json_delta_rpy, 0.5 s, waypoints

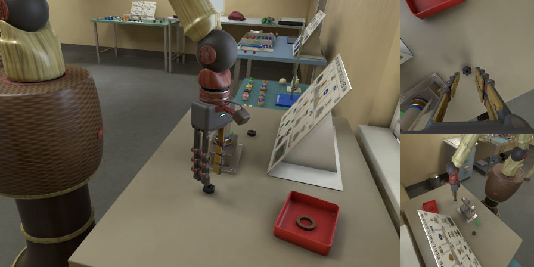R 546 -308 866, 0 0 -100, -74 -68 0, 42. Base. Camera 495 -913 1263, 4 89 -44, 100 -3 3

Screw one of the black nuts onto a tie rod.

{"arm": {"position": {"x": -0.6, "y": -2.0, "z": -7.9}, "rotation": {"roll": -0.2, "pitch": -0.2, "yaw": 1.4}}, "base": {"forward": 0.1, "left": -0.1, "turn_left": 0.0}}
